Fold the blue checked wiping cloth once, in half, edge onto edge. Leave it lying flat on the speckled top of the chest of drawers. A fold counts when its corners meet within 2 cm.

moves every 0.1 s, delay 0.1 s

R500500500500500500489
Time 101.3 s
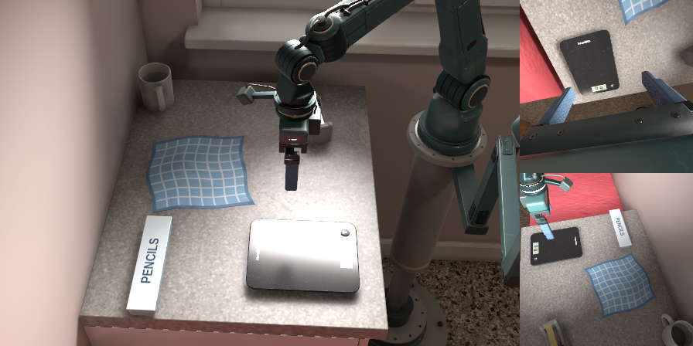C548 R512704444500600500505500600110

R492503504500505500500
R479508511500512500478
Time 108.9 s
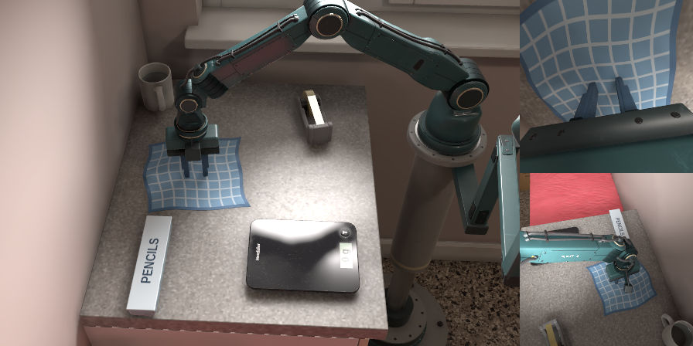C548 R462759486499600500600501509030

R519502501
R517501501
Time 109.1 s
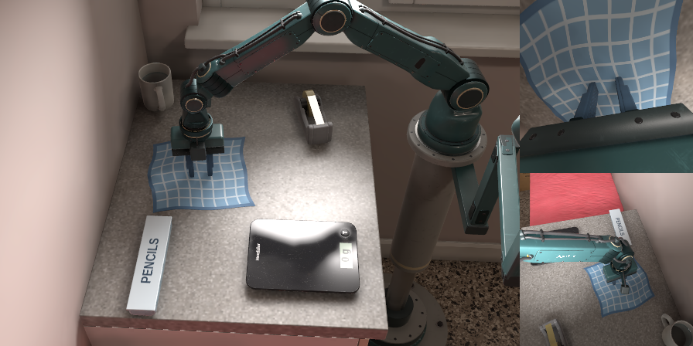C548 R466759487499600500600501509030

R509493500
R500484498
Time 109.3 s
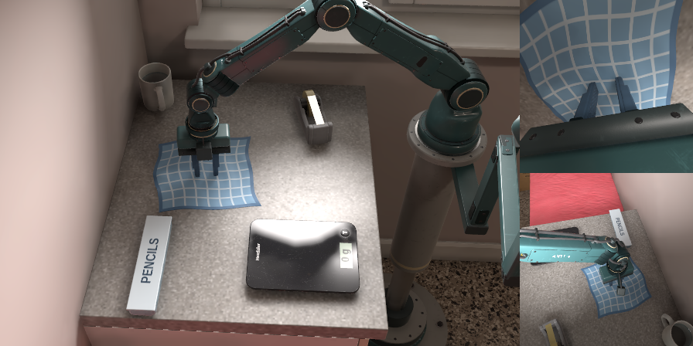C548 R468759487500600500600501509030

R490475496
R483471494
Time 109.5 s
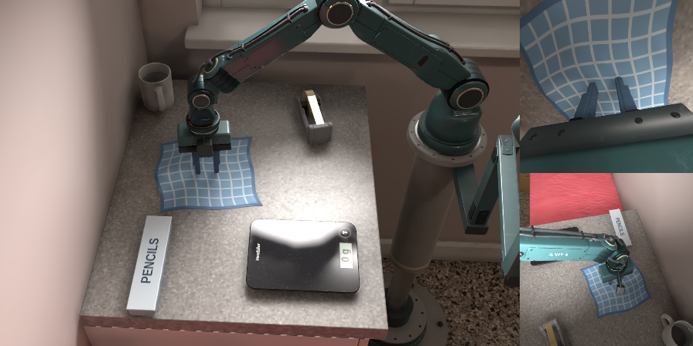C548 R467753486499600500600501509030

R472471492
R463472489
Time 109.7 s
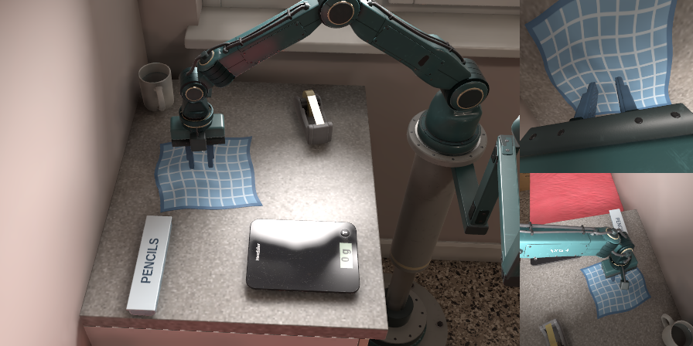C548 R464749485500600500600501509030

R461476488
R464479489
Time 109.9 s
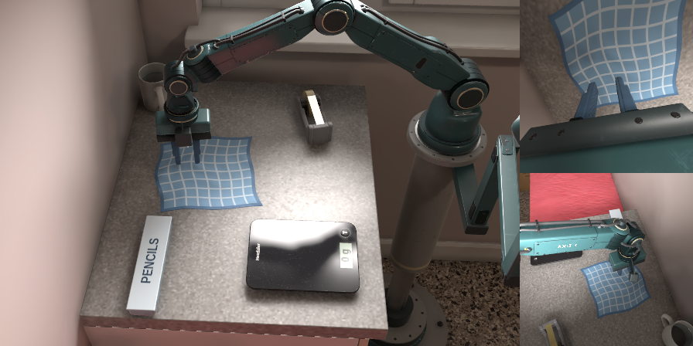C548 R456744483500600500600500509030

R469483490
R479489494
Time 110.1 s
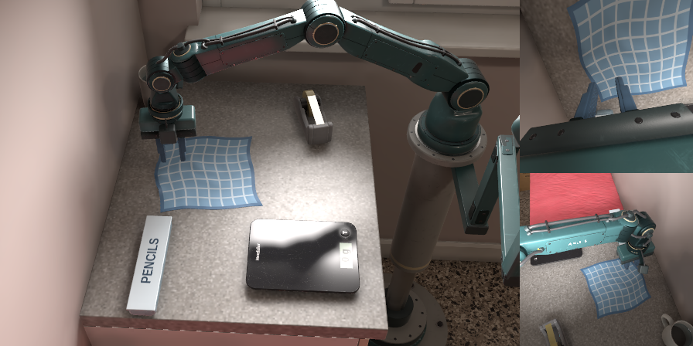C548 R448739480500600500600500509030

R490495497500500500500
hold
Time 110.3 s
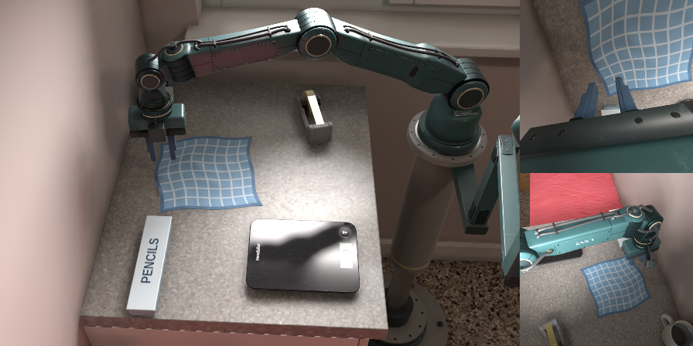C548 R446738480500600500600500509030

hold
hold
R496517500
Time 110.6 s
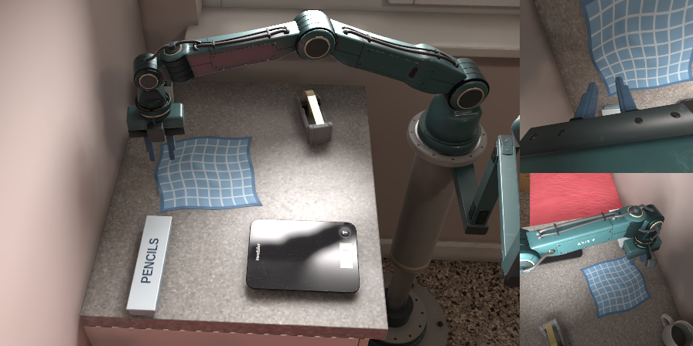C548 R446738480500600500600500509030

R492533499
R491545499
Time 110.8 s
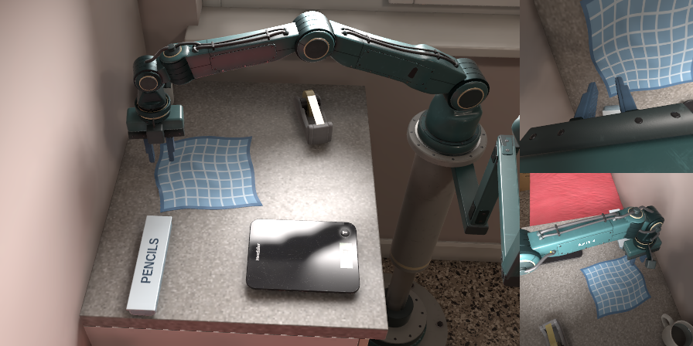C548 R445744480500600500600500509030

R492541500
R495532500
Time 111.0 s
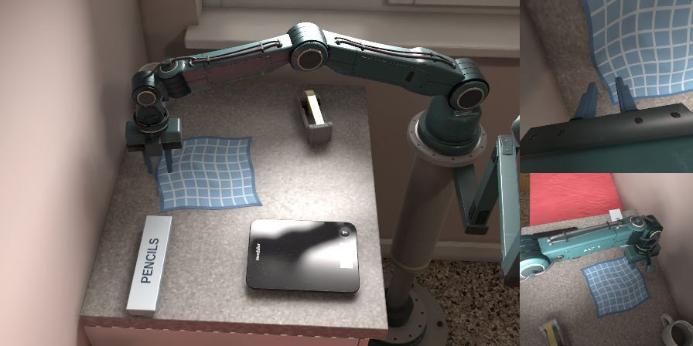C548 R443752479500600500600500509030

R498521500
R499513500
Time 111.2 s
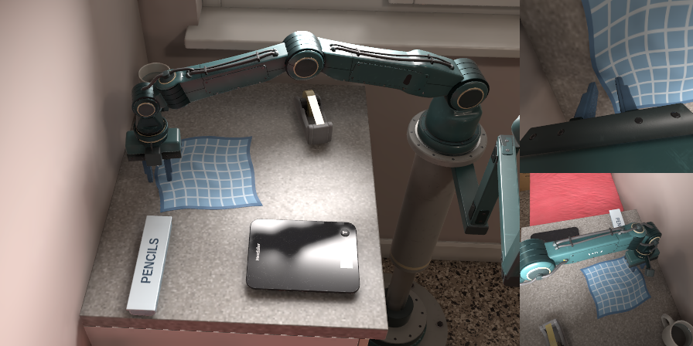C548 R442756479500600500600500509030

R500511500
hold
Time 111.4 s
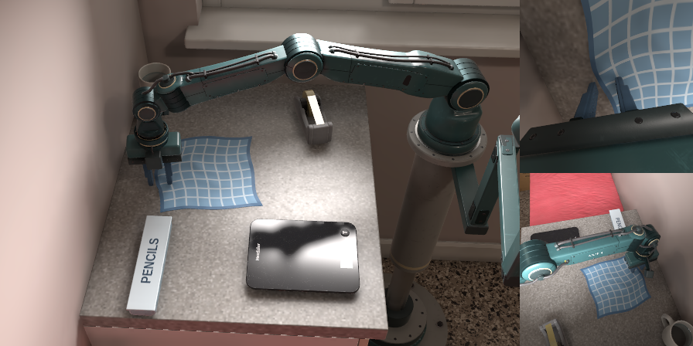C548 R442759479500600500600500509030

hold
R501502500500500500492
R501502500500499500485
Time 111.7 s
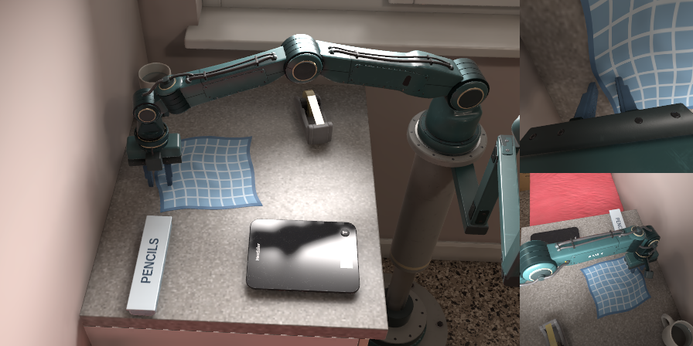C548 R442759479500600500600500509030

R502502500
R502502500500500500485
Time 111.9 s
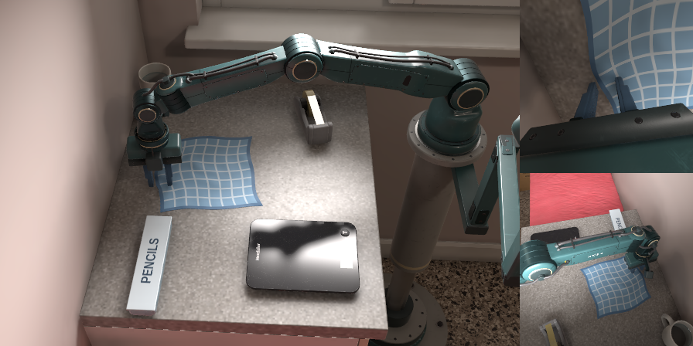C548 R442759479500600500600500509024

R503502500
R502502500500500500497
